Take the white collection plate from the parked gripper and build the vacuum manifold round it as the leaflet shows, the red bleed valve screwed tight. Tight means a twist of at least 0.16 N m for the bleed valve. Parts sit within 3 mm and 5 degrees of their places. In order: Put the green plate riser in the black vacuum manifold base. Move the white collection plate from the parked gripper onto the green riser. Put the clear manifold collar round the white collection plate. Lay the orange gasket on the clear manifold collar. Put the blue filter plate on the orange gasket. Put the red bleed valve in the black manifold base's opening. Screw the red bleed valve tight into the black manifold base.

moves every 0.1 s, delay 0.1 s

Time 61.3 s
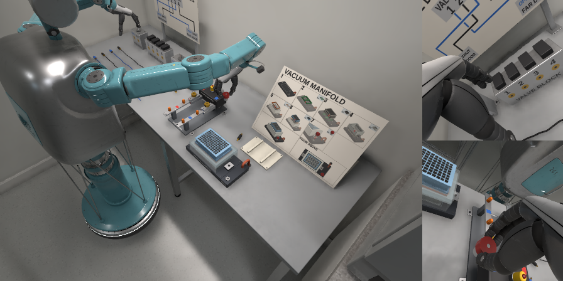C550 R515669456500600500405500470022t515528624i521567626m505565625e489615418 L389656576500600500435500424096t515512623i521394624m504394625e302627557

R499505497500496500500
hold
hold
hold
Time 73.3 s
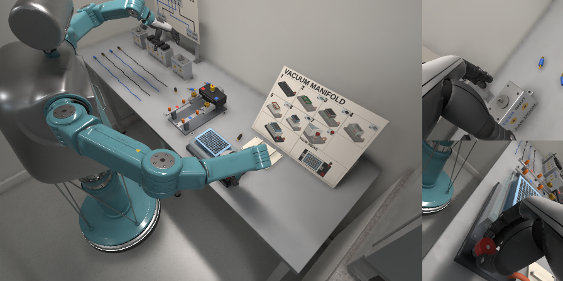C550 R515693373500600499449501586022t513527624i521565626m505563625e471626330 L444656534500600500411500454096t515512623i521394624m504394625e356627549

R499501499501558500500
R499501499501550500500
R498502499501544500500
R498502499500541500500
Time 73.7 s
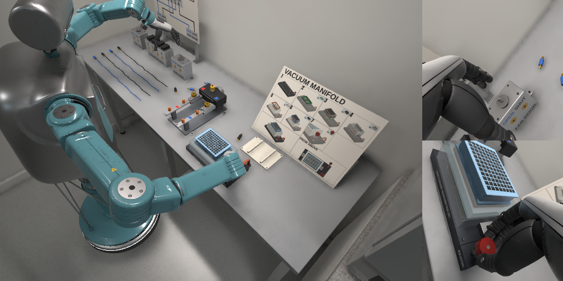C550 R515693374500600499525501597021t514527624i521565626m504563625e457625312 L444656534500600500411500454096t515512623i521394624m504394625e356627549

R497501499500538500500
R497502500501535500500
R497502500501535500500
R497502500500536501500
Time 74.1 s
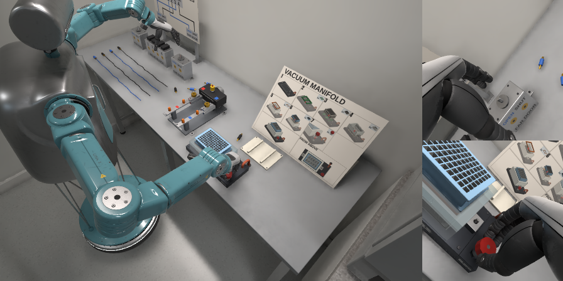C550 R515693374500600500571500570021t514528624i521565626m504563625e451624306 L444656534500600500411500454096t515512623i521394624m504394625e356627549

R497502500500538501500
R498501501500539500500e510499507
R498502501500545500500
R498502501499554500500e530498527
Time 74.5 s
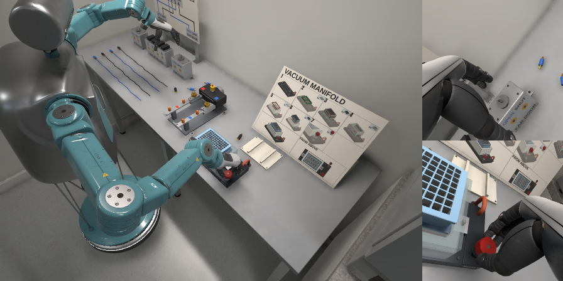C550 R515693374500600500597500522021t514528624i521565626m504564626e452624307 L444656534500600500411500454096t515512623i521394624m504394625e356627549

R498502501499560500500
R498501502500561500500
R499501502500561501500e534503546
R499501502499561501500t504517495i499486495
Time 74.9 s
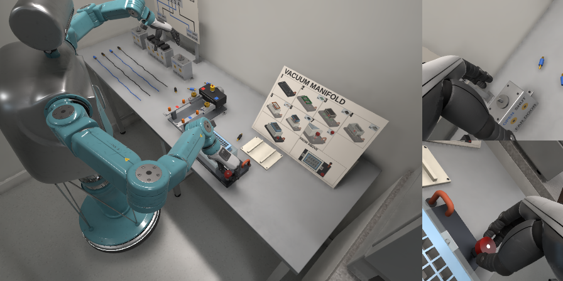C550 R515693373501600501581500441021t515528624i522566626m504563625e465624320 L444656534500600500411500454096t515512623i521394624m504394625e357627549

R499501502499554501500t502508498i499494498m500497499e523504542
R499501502499544500500t499500500i500501500m500501500
R499500502499528500500t499499500
R499500502500512500500t499498500i500501500m500502500
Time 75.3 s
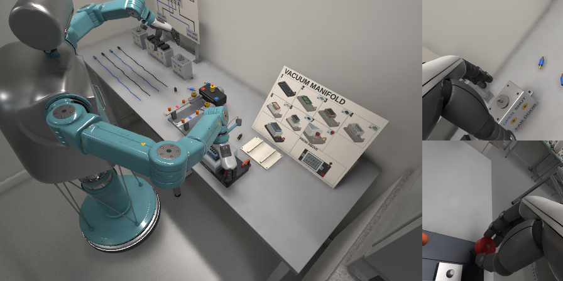C550 R515693374500600500523500403024t515527624i522568626m504565626e474626337 L444656534500600500411500454096t515512623i521394624m504394625e356627549

R499499501500503500500t500497500i500501500m500502500
R499498500t500496500i500502500m500503500
R500497500500490500500t500493500i500507499m500508499
R500496500500475500500t500495500i499506499
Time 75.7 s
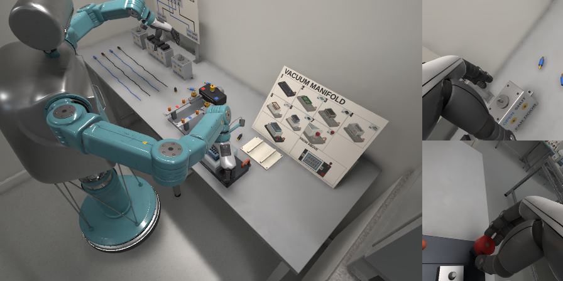C550 R515693374500600500519500402030t515524624i522571626m504568626e475627339 L444656534500600500411500454096t515512623i521394624m504394625e356627549

R500497499500459500500i499504499m500505500
R500499499500447500500i499500500e480492463
R499501499500441500500
R499500500500439500500
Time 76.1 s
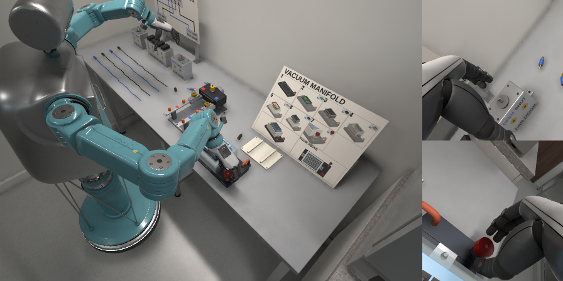C550 R515692374500600500574500432040t514520624i521575625m504574626e470624328 L444656534500600500411500454096t515512623i521394624m504394625e356627549

R499500500500439500500i500499500
R500500499501440500500
R500499499501446500500
R501499499501454500500
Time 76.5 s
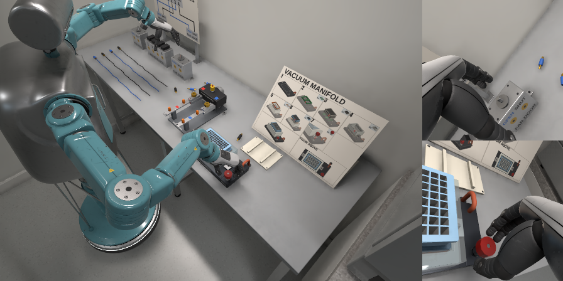C550 R514692374499600499599501513039t515520624i521574625m504574626e456624311 L444656534500600500411500454096t515512623i521394624m504394625e356627548

R501500499501459500500
R501500499501462500500
R501500499501463500500
R502500499501464500500
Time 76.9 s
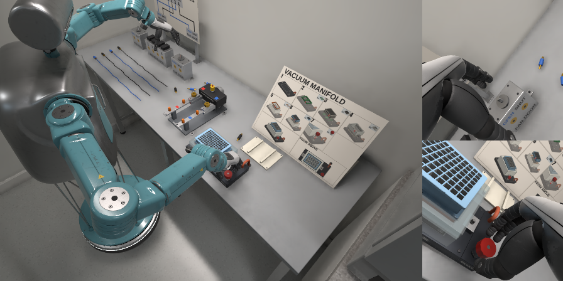C550 R514692374500600499575501566039t515520624i521574625m504574626e450624306 L444656534500600500411500454096t515512623i521394624m504394625e356627548

R502500499500464500500
R501500499500462500500
R501499500500460500500
R501500500500456500500
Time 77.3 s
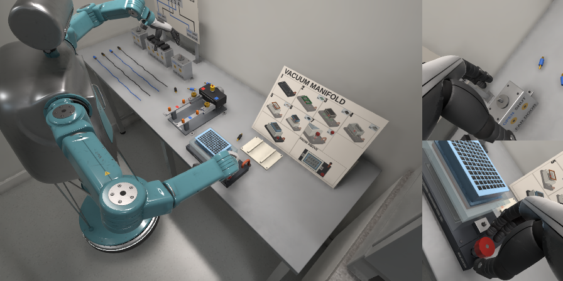C550 R515692373500600499531501595039t515520624i521574625m504574626e454624309 L444656534500600500411500454096t515512623i521394624m504394625e356627548

R501500500500449500500e532503533
R501500500500442500500
R502499501500439500500
R500501501500439501500
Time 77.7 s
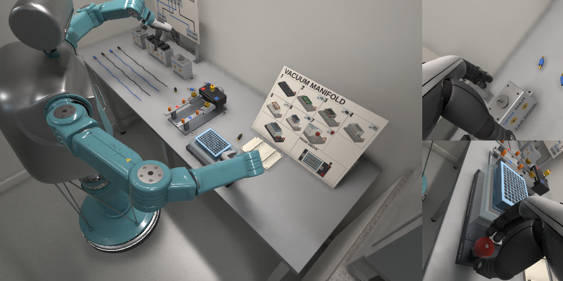C550 R515692373501600500456500590039t515520624i521574625m504574626e466626322 L444656534500600500411500454096t515512623i521394624m504394625e356627549

R500501501499439500500e528502558
R499502501499441500500t501503500i500496500m500497500
R499502502498450500500t501509500i500490500m500493500
R499504501498463500500t500511500i500488500m500488500e507498527
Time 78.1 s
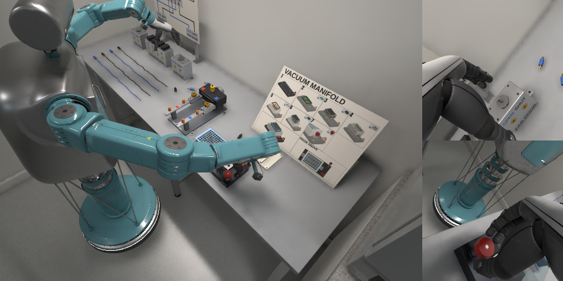C550 R516692373499600502404499527035t515521624i521572625m504571625e477628344 L444656534500600500411500454096t515512623i521394624m504394625e357627549

R499503500498480499500t500511500i500488500m500489500
R499502500t500498500i500500499m500495500
Rt500506498i500495498m500500499
Rt501514496i500491497m501499498
